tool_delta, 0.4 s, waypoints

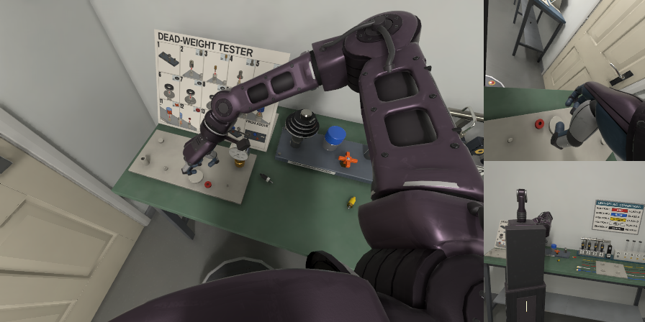R -106 472 269, 0 100 -1, -88 0 -47, 20, tips 14 17 90, 14 62 91, 5 37 63, -8 33 55, -18 32 50. Base. Head -12 58. Camera 571, 0 85 53, 100 0 0

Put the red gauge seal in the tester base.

R500499594500499500500t500500500i499500501m500500500r500500500l500500500 B500500500
